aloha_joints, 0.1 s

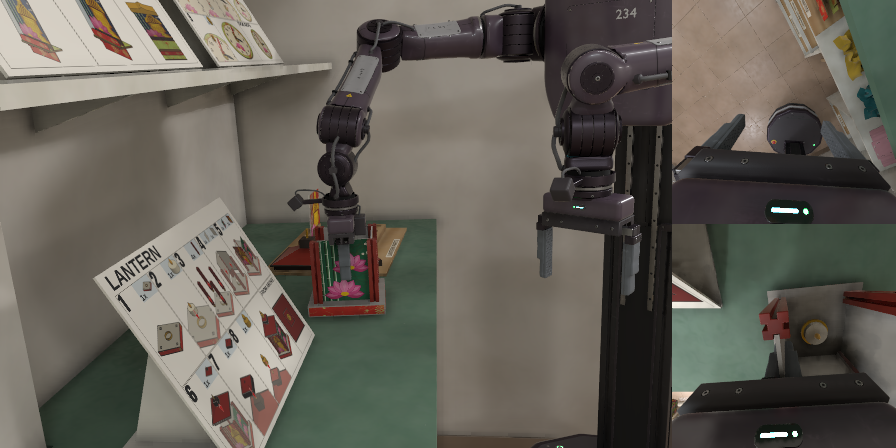R joints 93 42 -124 76 -59 10 -7, 541 -316 83, 0 1 -100, -73 -68 0, 2. L joints 83 33 -92 89 -84 -6 146, 503 144 160, 0 0 -100, 0 -100 0, 110. Torso joints 829. Base. Camera 1336 541 479, -65 -72 -25, -73 68 -7
[1.451, 0.582, -1.609, 1.556, -1.463, -0.100, 2.541, 1.00, 1.618, 0.736, -2.160, 1.321, -1.030, 0.171, -0.129, 0.02, 0.829, 0.000, 0.000, 0.000]

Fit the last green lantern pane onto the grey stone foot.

[1.451, 0.582, -1.609, 1.556, -1.463, -0.100, 2.541, 1.00, 1.610, 0.731, -2.160, 1.312, -1.024, 0.171, -0.129, 0.00, 0.829, 0.000, 0.000, 0.000]
